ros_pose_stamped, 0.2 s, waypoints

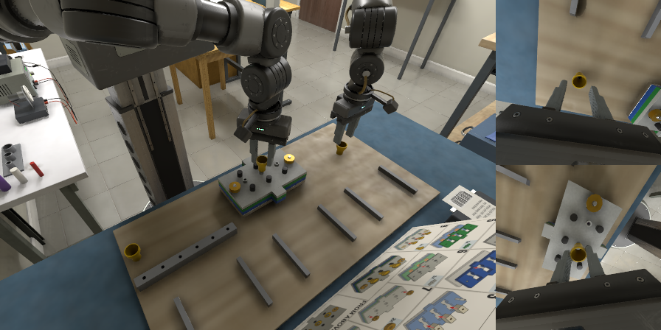R 479 33 104, 0 0 -100, -88 -47 0, 28. L 549 291 72, 0 0 -100, -13 -99 0, 42. Camera 799 -312 554, -52 48 -71, 68 73 -1
right_pose: {position: {x: 0.4789, y: 0.0327, z: 0.1043}, orientation: {x: 0.858, y: -0.514, z: -0.001, w: 0.001}}
right_gripper: {position: 0.0282}
left_pose: {position: {x: 0.5490, y: 0.2911, z: 0.0721}, orientation: {x: -0.998, y: 0.064, z: 0.002, w: 0.002}}
left_gripper: {position: 0.0423}

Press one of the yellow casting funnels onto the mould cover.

right_pose: {position: {x: 0.4781, y: 0.0328, z: 0.1031}, orientation: {x: 0.858, y: -0.514, z: -0.001, w: 0.002}}
right_gripper: {position: 0.0000}
left_pose: {position: {x: 0.5489, y: 0.2912, z: 0.0720}, orientation: {x: -0.998, y: 0.064, z: 0.002, w: 0.002}}
